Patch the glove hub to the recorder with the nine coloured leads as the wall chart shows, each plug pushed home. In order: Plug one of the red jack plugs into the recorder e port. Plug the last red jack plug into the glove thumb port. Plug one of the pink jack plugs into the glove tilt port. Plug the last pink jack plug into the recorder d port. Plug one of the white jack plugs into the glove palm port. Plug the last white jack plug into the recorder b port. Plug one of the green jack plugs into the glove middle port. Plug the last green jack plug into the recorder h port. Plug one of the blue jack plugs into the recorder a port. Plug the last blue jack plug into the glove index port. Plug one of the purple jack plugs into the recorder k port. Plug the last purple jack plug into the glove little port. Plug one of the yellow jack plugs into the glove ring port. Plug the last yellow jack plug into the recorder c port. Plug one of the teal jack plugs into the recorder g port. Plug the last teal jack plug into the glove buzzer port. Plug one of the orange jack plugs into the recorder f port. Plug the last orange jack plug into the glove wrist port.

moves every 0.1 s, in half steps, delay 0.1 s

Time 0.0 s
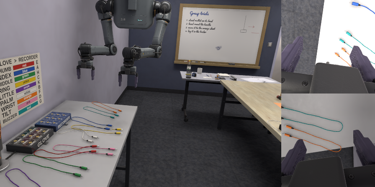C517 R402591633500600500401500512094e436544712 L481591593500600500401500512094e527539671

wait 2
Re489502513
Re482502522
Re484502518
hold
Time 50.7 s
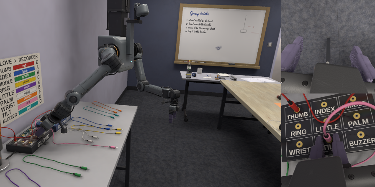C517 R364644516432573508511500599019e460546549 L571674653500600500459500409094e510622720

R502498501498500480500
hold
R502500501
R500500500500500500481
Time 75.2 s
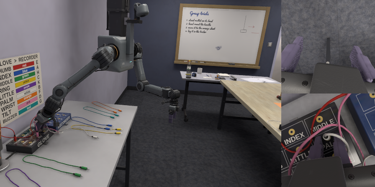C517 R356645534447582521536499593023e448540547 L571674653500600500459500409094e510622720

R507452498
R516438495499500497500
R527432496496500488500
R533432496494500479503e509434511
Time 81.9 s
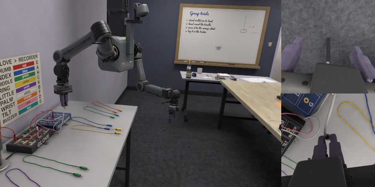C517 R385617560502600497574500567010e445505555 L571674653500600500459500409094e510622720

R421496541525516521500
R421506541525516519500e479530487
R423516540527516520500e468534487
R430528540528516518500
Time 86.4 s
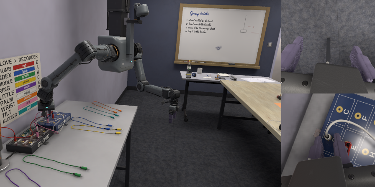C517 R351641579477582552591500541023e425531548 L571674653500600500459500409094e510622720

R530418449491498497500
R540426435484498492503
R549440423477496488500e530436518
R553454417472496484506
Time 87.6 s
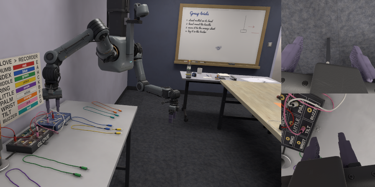C517 R382615529497600504588501548039e439502557 L571674653500600500459500409094e510622720

R564518403470496484500e475502500
R563520405470494484500
R563522407470494482500
R563526407470496482500
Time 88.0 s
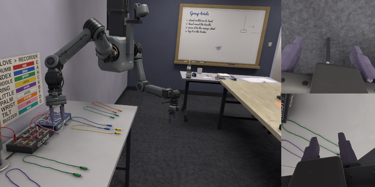C517 R396618508510598482586500551039e434503557 L571674653500600500459500409094e510622720

R561528406470496484500
R562530409470496482500
R561534411470496482500
R559536412470496482500
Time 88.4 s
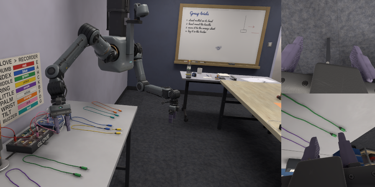C517 R412624484526588460584500554039e427510554 L571674653500600500459500409094e510622720

R559538412470494482500e449574487
R558544414470494482500e442590491
R557548418471496480500
R553550423473496480500
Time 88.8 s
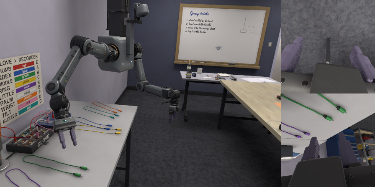C517 R425633464540572444582500558039e416527551 L571674653500600500459500409094e510622720

R542550438474496483500
R528546453476498484500
R515538473483498488500
R508530490491500495500
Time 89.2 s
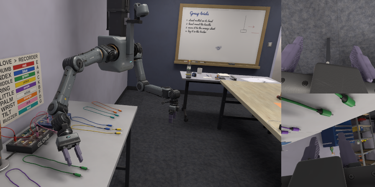C517 R435643450551554433580500560039e404556554 L571674653500600500459500409094e510622720

R503516497
hold
R498502499
hold
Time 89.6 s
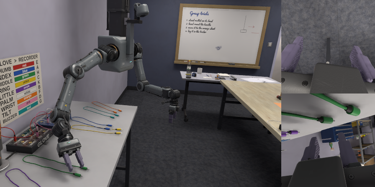C517 R436646448552550431580500560039e404564556 L571674653500600500459500409094e510622720

hold
R500508500
R500518500
R501528503
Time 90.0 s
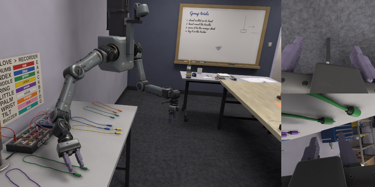C517 R436647448552550431580500560039e404566557 L571674653500600500459500409094e510622720

R501532503
R501526503
R500516500
R498506499
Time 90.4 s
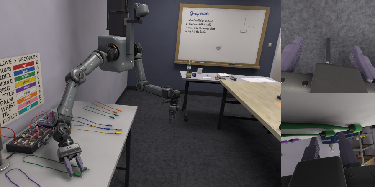C517 R436653449552550431580500560039e406573558 L571674653500600500459500409094e510622720

hold
hold
R500500500500500500475
hold
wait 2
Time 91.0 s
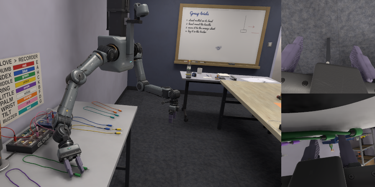C517 R436654449552550431580500560039e406574559 L571674653500600500459500409094e510622720

hold
hold
hold
hold
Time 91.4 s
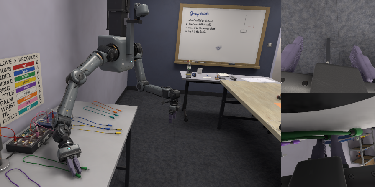C517 R436654449552550431580500560014e406574559 L571674653500600500459500409094e510622720

R500500500500500500493
R500500500500500500493
R500500500500500500495
R500500500500500500495
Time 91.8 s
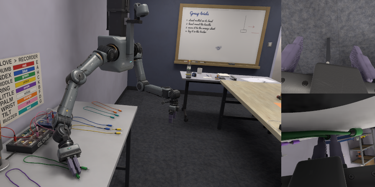C517 R436654449552550431580500560011e406574559 L571674653500600500459500409094e510622720

R500500500500500500495
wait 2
R497486501504500501500
R494468504507502504500
R480446515513502511500
R465434528522502516500
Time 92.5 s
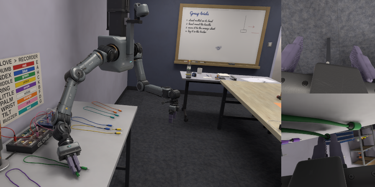C517 R436651449551552432580500560010e405567557 L571674653500600500459500409094e510622720

R454434544527504520500
R444438555529504520500
R435444563530504518500
R426448564532506519500e543412504
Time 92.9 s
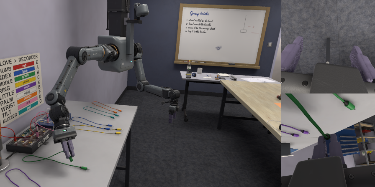C517 R427638457542568440582501558010e414535550 L570674653500600500459500409094e510622720

R421452566531506521500
R420456568531506521500
R422462571532504519500
R420466575532504517500
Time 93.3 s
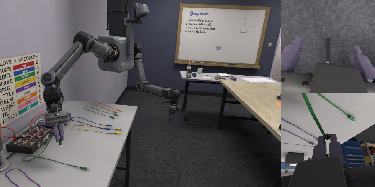C517 R409626473526587458585501553010e423518552 L571674653500600500459500409094e510622720

R418470576532504519500
R418472576532504519500
R418476576532506517500
R415482577532506517500e491496503
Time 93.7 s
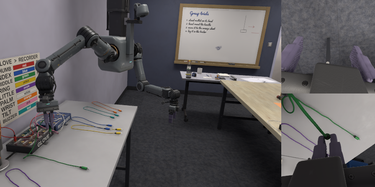C517 R391619489512597478586500551010e427512553 L571674653500600500459500409094e510622720

R415488579532504517500
R414492581532504517500
R414498581532506517500
R417504580533506515500
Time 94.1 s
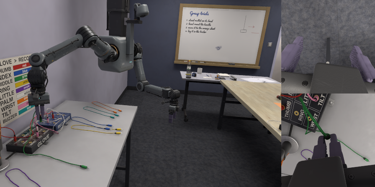C517 R373615507499600501588500547010e425513553 L571674653500600500459500409094e510622720

R417516578533506515500
R420528575532504517500
R429548567530504516500e468550494
R441564556531504515500
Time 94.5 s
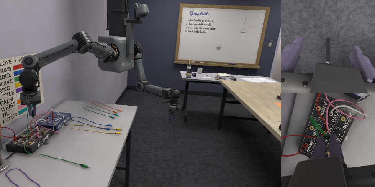C517 R355619524488596526590500543010e419521551 L570674653500600500459500409094e510622720

R459570541526504511500
R475566523518504510500
R491550509509502505500
R497532501
